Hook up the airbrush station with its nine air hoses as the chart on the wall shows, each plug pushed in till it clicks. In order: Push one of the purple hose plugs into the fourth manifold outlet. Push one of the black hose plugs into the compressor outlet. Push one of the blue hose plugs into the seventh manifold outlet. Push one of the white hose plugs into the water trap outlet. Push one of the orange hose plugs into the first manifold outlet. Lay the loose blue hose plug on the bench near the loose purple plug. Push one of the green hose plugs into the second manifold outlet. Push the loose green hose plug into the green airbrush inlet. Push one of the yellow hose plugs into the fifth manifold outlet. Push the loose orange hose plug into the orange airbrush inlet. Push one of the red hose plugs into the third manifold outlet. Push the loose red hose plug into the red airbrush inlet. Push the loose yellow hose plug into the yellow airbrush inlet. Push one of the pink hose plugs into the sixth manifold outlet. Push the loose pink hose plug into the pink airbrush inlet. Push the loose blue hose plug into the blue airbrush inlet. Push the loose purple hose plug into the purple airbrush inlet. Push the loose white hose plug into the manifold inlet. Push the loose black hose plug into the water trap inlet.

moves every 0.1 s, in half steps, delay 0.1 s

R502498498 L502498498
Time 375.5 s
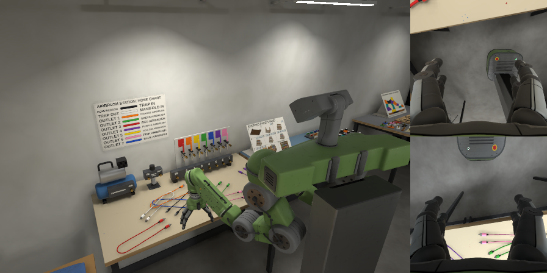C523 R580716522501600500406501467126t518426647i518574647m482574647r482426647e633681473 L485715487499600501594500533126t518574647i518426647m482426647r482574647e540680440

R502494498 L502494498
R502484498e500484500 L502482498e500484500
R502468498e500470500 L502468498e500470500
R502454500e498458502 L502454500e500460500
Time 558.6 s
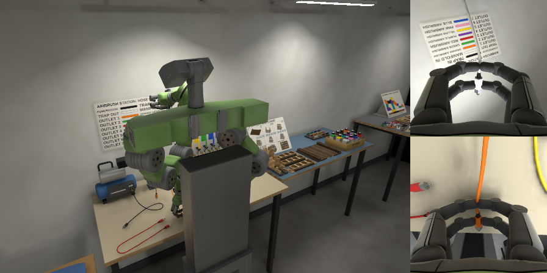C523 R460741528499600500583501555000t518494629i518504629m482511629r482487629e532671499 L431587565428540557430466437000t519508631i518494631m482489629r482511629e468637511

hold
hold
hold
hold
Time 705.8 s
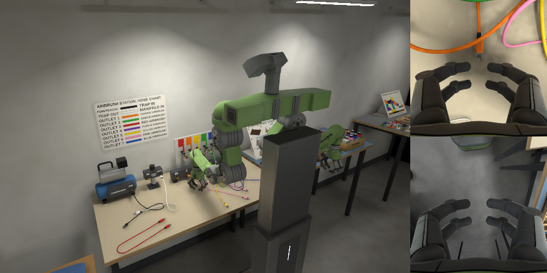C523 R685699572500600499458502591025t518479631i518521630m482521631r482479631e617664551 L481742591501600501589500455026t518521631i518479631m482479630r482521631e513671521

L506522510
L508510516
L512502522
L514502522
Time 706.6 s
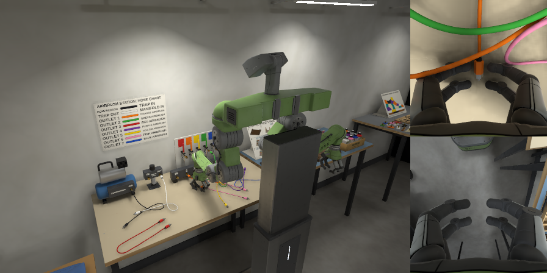C523 R685699572500600499458501591025t518479631i518521630m482521631r482479631e617664551 L485748598501600502590500456025t518521630i518480630m482480630r482520630e512671528

L514502524i500499501
L512502524t500498501i500502501m500502501r500498501
L510504518t500495500i500505500m500505500r500495500
L506504510
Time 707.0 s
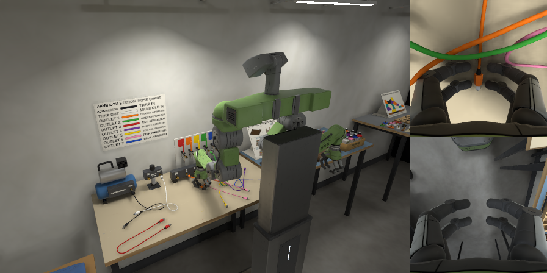C523 R685699572500600499458501591025t518479631i518521630m482521631r482479631e617664551 L488747604501600502590500456024t518520631i518480630m482480630r482520630e512670532

L504504504i500505500m500505500r500495500
Lt500498501i500504501m500504501r500496501
Lt500498501i500504501m500504501r500496501
L500504498t500497500i500505500m500499500r500501500
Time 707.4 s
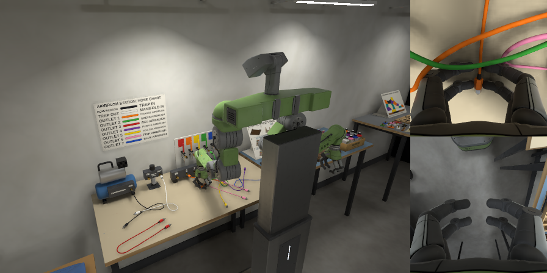C523 R685699572500600499458501591025t518479631i518521630m482521631r482479631e617664551 L489748606501600502590500456013t518515630i518486630m482485630r482515630e512670533

Lt500496500i500505500
Lt500496500i500505500
Lt500496500i500505500
Lt500497500i500505500
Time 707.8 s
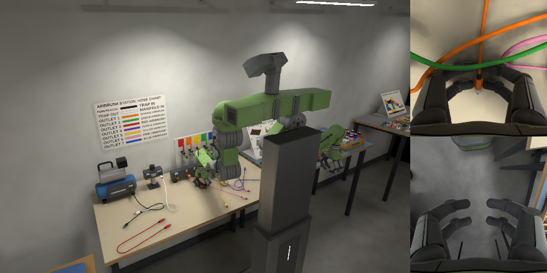C523 R685699572500600499458501591025t518479631i518521630m482521631r482479631e617664551 L489748606501600502590500456004t518511630i518491630m482485630r482515630e512670534

Lt500496500i500505500
L500504496498500500500i500505500
L500502496t500498498i500505497m500505498r500495498
L498498494t500490493i500516489m500516492r500485492
L494496484t500484487i500525480m500524484r500476484
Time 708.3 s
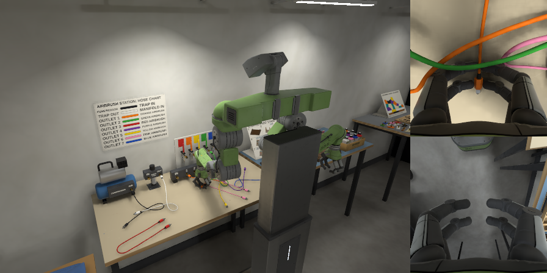C523 R685699572500600499458501591025t518479631i518521630m482521631r482479631e617664551 L489747606501600502590500456001t518510631i518493632m482485630r482515630e512669534

L489492474t500482487i500526478m500524483r500476483
L483492464i500525479
L479490458m500524484r500476484
L481486460
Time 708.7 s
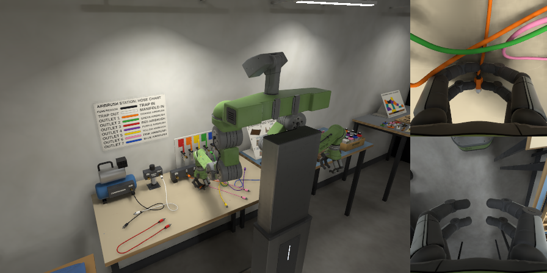C523 R685699572500600499458502591025t518479631i518521630m482521631r482479631e617664551 L486746600501600502590500456000t518509630i518495630m482488628r482512628e512670527

L487478470
L492472484i500525479
L498472494r500476483
L500484500
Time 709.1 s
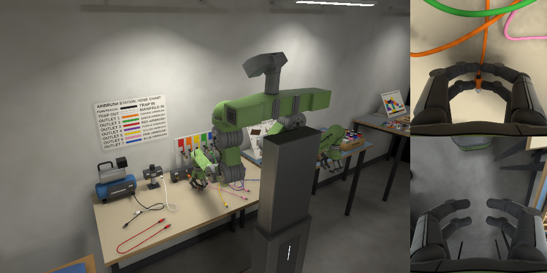C523 R685699572500600499458501591025t518479631i518521630m482521631r482479631e617664551 L483742595501600502590500456000t518509630i518495630m482488629r482512629e513670524

L500494500
hold
hold
L500484498500510500500
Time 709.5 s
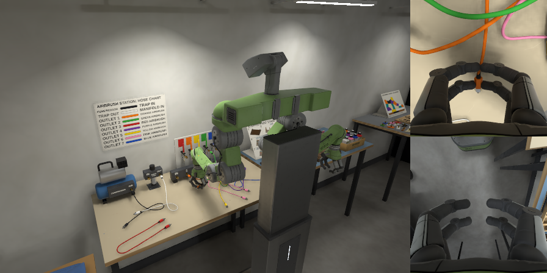C523 R685699572500600499458502591025t518479631i518521630m482521631r482479631e617664551 L483740595501600501590500456000t518509630i518495630m482488629r482512629e512669524

L500464498500526500500
L500438496500546500500
L498418492500562500500
L492408486500570500500
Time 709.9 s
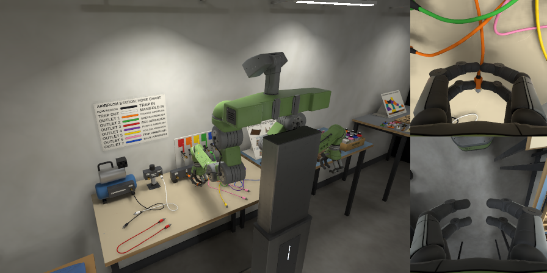C523 R685699572500600499458502591025t518479631i518521630m482521631r482479631e617664551 L483733595501600501580500440000t518509630i518495630m482488629r482512629e513667524

Re500498500 L485414474498576498500e498486492
L473442453498578498500
L463470439498578500500t500482487
L471480449498578500500
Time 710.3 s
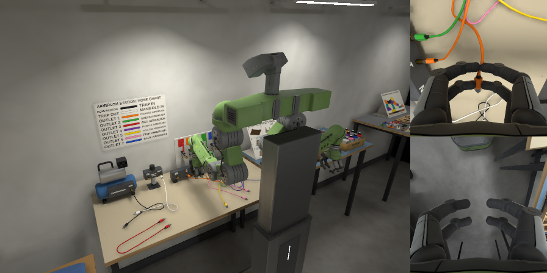C523 R685699572500600499458501591025t518479631i518521630m482521631r482479631e617664551 L480716589501600501536501407000t518508630i518495630m482488629r482512629e513665520

L486474478498578500500
L508456522498578500500m500525483
L525438558498578500500
L535428577500576500500
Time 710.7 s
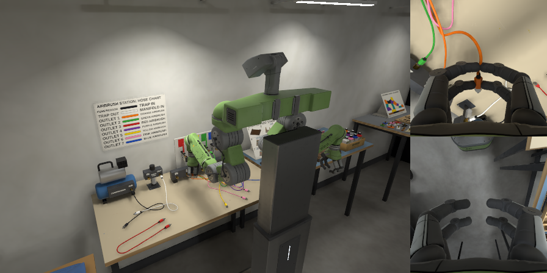C523 R684699572500600499458501591025t518479631i518521630m482521631r482479631e617664551 L477709585501600500479500402000t518508630i518495630m482488629r482512629e512664519

L536428581500576500500i500526479e491448566
L534440579500572498500t501482486r500475482e493446566
Re500500500 L529460573500566498500e495454562
L515496562500550500500m500525482e493482554
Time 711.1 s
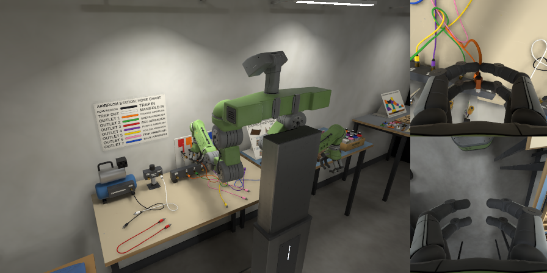C523 R685699572500600498458502591025t518479631i518521630m482521631r482479631e617663551 L485694605501600498425500434000t518508631i518495630m482488629r482512629e510652537

L499522554502532500500
L487534544502514500500
L481532536
L484524522
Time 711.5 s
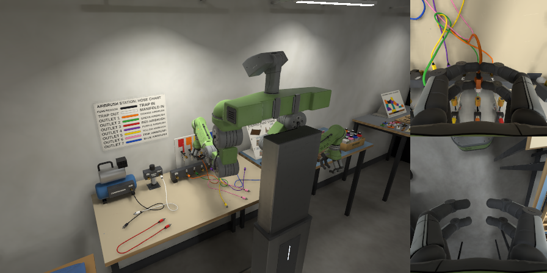C523 R685699573500600499458501591025t518479631i518521630m482521631r482479631e617664551 L486697615501600497413500451000t519508631i518495630m482488629r482512629e508652545

L488512512
L494504502
L498500498502500500500
L500500496502500500500
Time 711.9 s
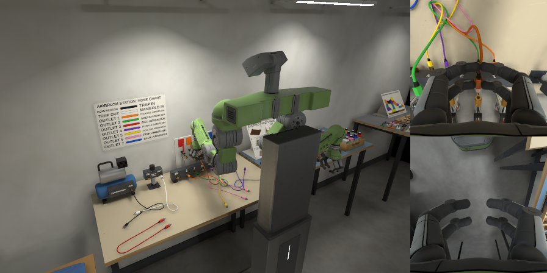C523 R685699572500600499458501591025t518479631i518521630m482521631r482479631e617664551 L483701620501600498413500451000t519508631i518495630m482488629r482512629e507652548

hold
L498500498
L492496506
L488494514
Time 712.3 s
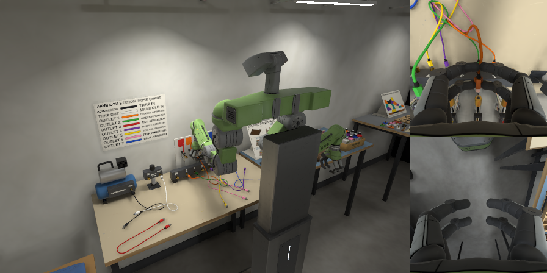C523 R685699572500600499458501591025t518479631i518521630m482521631r482479631e617664551 L483701620501600498413500451000t519508631i518495630m482488629r482512629e507653548

L490496516
L492498512
L492498510
L492498510
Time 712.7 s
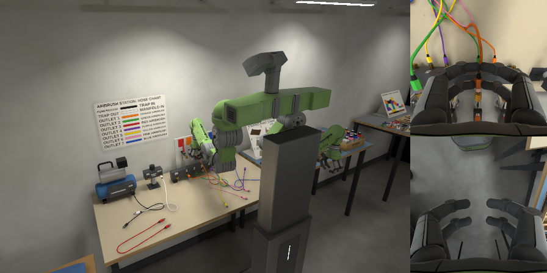C523 R685699572500600499458501591025t518479631i518521630m482521631r482479631e617664551 L481700623501600498413500451000t519508631i518495630m482488629r482512629e505651551

L492496512
L492496512
L490496514
L490496514
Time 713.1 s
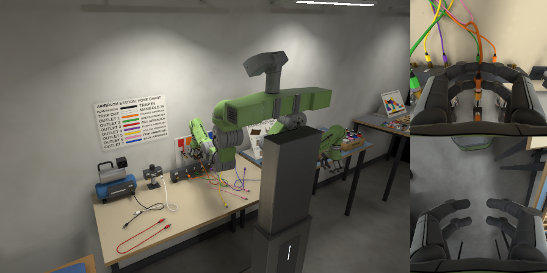C523 R685699572500600499458501591025t518479631i518521630m482521631r482479631e617664551 L480701624501600498413500451000t519508631i518495630m482488630r482512630e504650553

hold
hold
L496494504
L498494500
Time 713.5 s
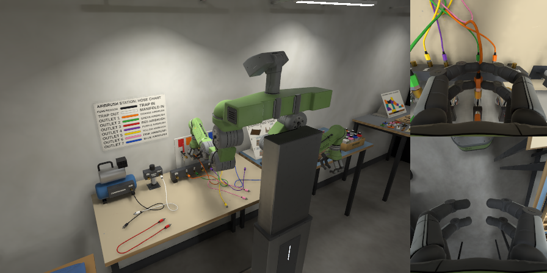C523 R685699572500600499458501591025t518479631i518521630m482521631r482479631e617664551 L480701625501600498413500451000t519508631i518495630m482488630r482512630e504650554

L500496496
L502494494
L504494494
hold
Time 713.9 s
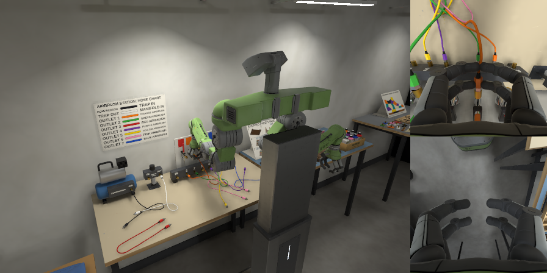C523 R684699573500600498458502591025t518479631i518521630m482521631r482479631e617664551 L480701625501600498413500451000t519508631i518495630m482488630r482512630e504650553

L502496494
hold
hold
hold
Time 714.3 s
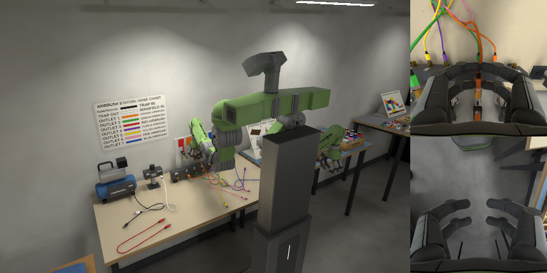C523 R685699573500600499458502591025t518479631i518521630m482521631r482479631e617664551 L480701625501600498413500451000t519508631i518495630m482488630r482512630e505650553

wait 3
Lt500487490i500520484m500520486r500480486
L502496492t500499496i500504494m500507495r500493495
Lt500510500i500488500m500494500r500506500
Lt500512501i500484501m500491501r500509501
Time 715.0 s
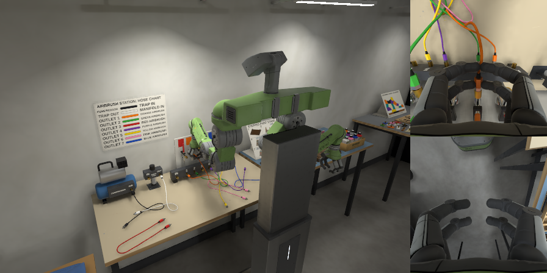C523 R685699573500600499458502591025t518479631i518521630m482521631r482479631e617664551 L480700625501600498413500451000t518509630i518494630m482488630r482512630e505650553

Lt500513502i500483501m500490501r500510501
Lt500506501i500491501m500494501r500506501
Lt500501500i500498500m500498500r500502500
hold
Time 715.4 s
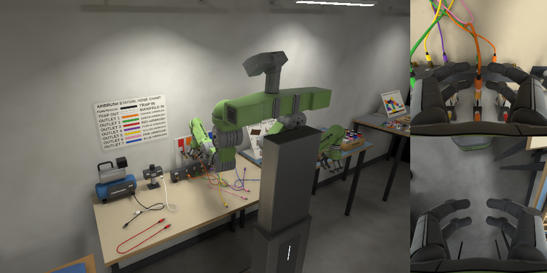C523 R685699572500600499458501591025t518479631i518521630m482521631r482479631e617664551 L480700624501600498413500451028t518522631i518478631m482479631r482521631e505650552

hold
hold
L498498498
hold
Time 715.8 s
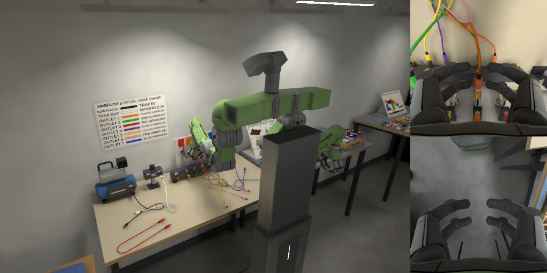C523 R685699572500600499458501591025t518479631i518521630m482521631r482479631e617664551 L480700625501600498413500451025t518521631i518479631m482479631r482521631e505650553

L500496498
L500492496
L502482492
L506470484
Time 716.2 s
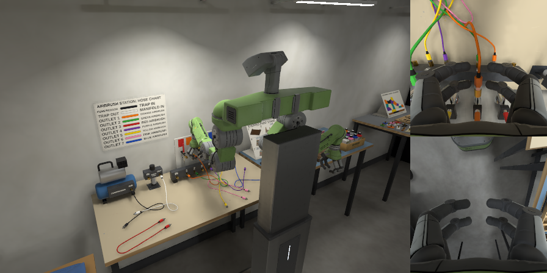C523 R685699572500600499458501591025t518479631i518521630m482521631r482479631e617664551 L480699624501600498413500451025t518521631i518479631m482479631r482521631e505650553

L515462468500502500500
L521460452500506500500
L513472432500514500500
L500490416498522498500
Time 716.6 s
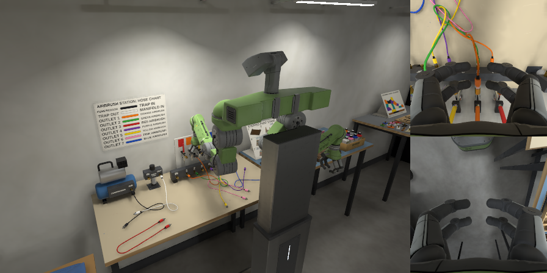C523 R685699572500600498458502591025t518479631i518521630m482521631r482479631e617664551 L483691615500600500411500455025t518521631i518479631m482479631r482521631e508649544

L474508403498528498500
L450520399498532500500
L440528399498534500500
L436532399496534500500e499522438
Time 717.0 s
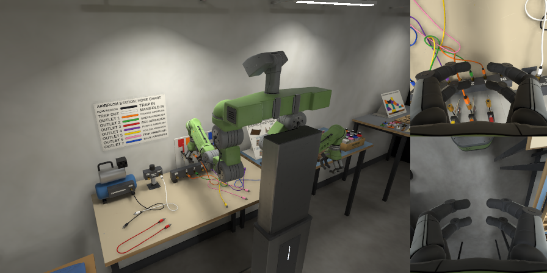C523 R685699572500600499458501591025t518479631i518521630m482521631r482479631e617664551 L477694597500600500404500474025t518521631i518479631m482479631r482521631e508654532

L436536401496534500500e501518442
L438540401498534500500e503528448
L440542403500532500500
L440546403498532500500
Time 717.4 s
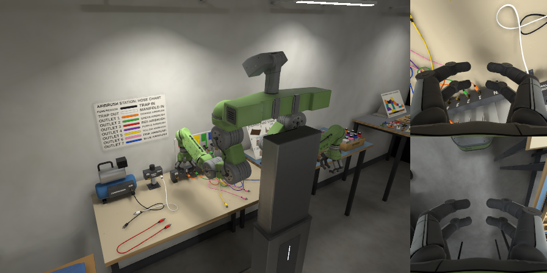C523 R685699572501600499458501591025t518479631i518521630m482521631r482479631e617664551 L463702576501600499400501499025t518521631i518479631m482479631r482521631e508659519

L442548405498534502500
L442548405498534502500
L444546405498532502500
L446548403500532502500
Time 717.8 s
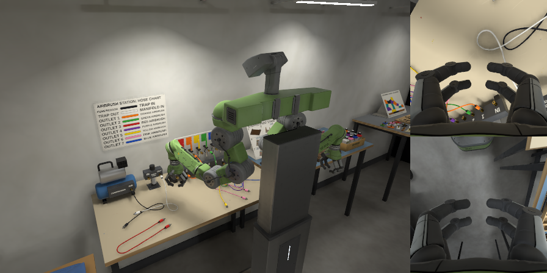C523 R685699572500600499458501591025t518479631i518521630m482521631r482479631e617664551 L450712556500600499403501524025t518521631i518479631m482479631r482521631e509668511

L446548403500534502500
L446548403498534502500
L446548401498532502500
L448548403498532502500
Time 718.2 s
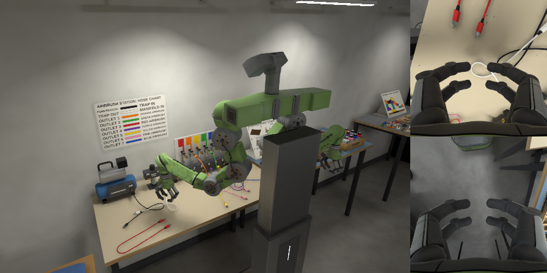C523 R685699572500600499458501591025t518479631i518521630m482521631r482479631e617664551 L438722535500600499412501547025t518521631i518479631m482479631r482521631e508675507

L454548415500528502500
L463550431500524502500
L477542456498514502500
L488530480498506502500
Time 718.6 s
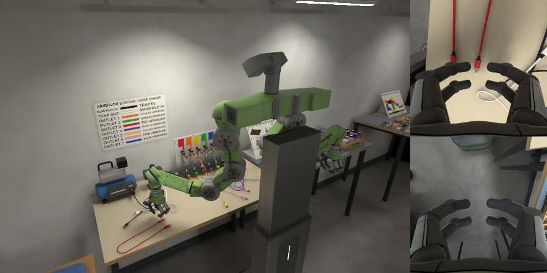C523 R684699572500600499458501591025t518479631i518521630m482521631r482479631e617664551 L429733519500600499422501563025t518521631i518479631m482479631r482521631e504680504

L496516494
L500504500
L502500500
hold
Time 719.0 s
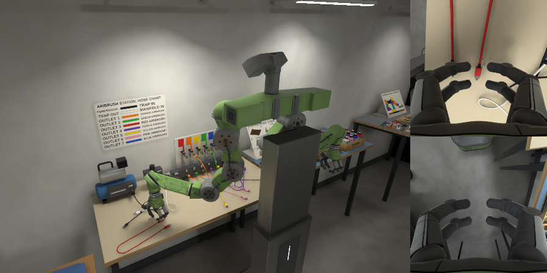C523 R684699572500600499458501591025t518479631i518521630m482521631r482479631e617664551 L428736518500600499423500564025t518521631i518479631m482479631r482521631e503681503

hold
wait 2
L502500502
hold
hold
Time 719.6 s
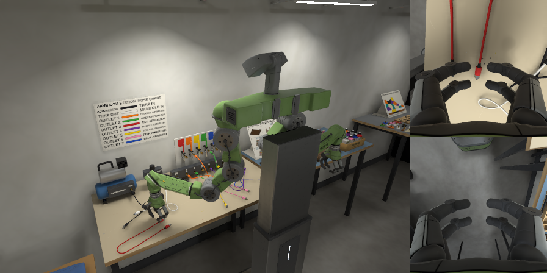C523 R684699572501600499458501591025t518479631i518521630m482521631r482479631e617664551 L429736518499600499423500564025t518521631i518479631m482479631r482521631e504681504

hold
L498508500500502500500
L496520500
L498532500500504500500
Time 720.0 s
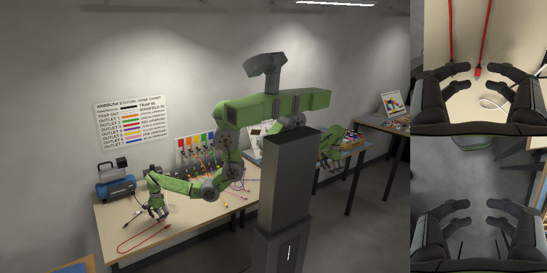C523 R685699572500600499458501591025t518479631i518521630m482521631r482479631e617664551 L428737518499600499424500565025t518521631i518479631m482479631r482521631e504681504

L498538498
L498536498
L500530498t500496500i500503500m500503500r500497500
L502522498t500494500i500505500m500505500r500495500
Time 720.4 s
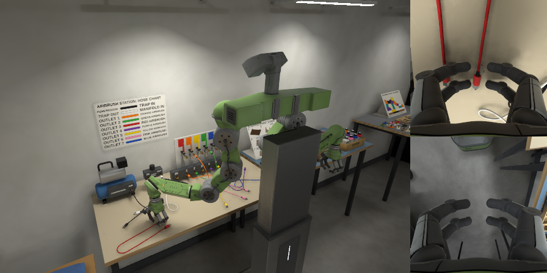C523 R684699572500600499458501591025t518479631i518521630m482521631r482479631e617664551 L428745518500600499425501566025t518521631i518479631m482479631r482521631e503683504

L502512498i500505500
Lt500496500i500505500m500505500r500495500
L502502500t500498500i500505500m500505500r500495500
Lt500498500i500505500m500505500r500495500
